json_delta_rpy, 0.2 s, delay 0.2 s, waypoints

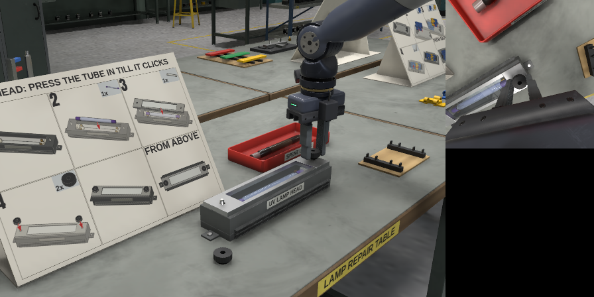R 433 -278 923, 0 0 -100, -81 -59 0, 29. Base. Camera 548 700 1316, 7 -93 -37, -100 -7 0

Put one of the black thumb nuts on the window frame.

{"arm": {"position": {"x": -0.2, "y": -0.2, "z": -2.3}, "rotation": {"roll": 0.0, "pitch": 0.0, "yaw": -22.5}, "grip": 0.00}, "base": {"forward": 0.4, "left": 0.4, "turn_left": 0.0}}
